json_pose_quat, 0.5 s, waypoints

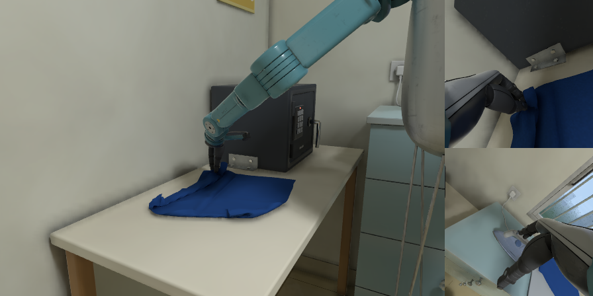R 403 76 1215, 0 0 -100, 100 0 0, 96, tips 15 -12 123, 21 106 124, 4 106 125. L 109 718 789, 12 11 -99, -72 -67 -16, 0, tips 15 -40 125, 22 -53 126, 5 -50 126. Camera -757 176 1091, 84 50 -23, 51 -86 -1
{"right": {"position": [0.403, 0.076, 1.215], "rotation": [0.001, -0.707, -0.707, 0.001], "gripper": 0.096, "thumb": [0.015, -0.012, 0.123], "index": [0.021, 0.106, 0.124], "middle": [0.004, 0.106, 0.125]}, "left": {"position": [0.109, 0.718, 0.789], "rotation": [0.074, -0.913, 0.400, -0.034], "gripper": 0.000, "thumb": [0.015, -0.040, 0.125], "index": [0.022, -0.053, 0.126], "middle": [0.005, -0.050, 0.126]}}

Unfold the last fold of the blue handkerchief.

{"left": {"position": [0.110, 0.720, 0.772], "rotation": [0.061, -0.921, 0.383, -0.027], "thumb": [0.017, -0.055, 0.120], "index": [0.020, -0.043, 0.123], "middle": [0.004, -0.045, 0.123]}}
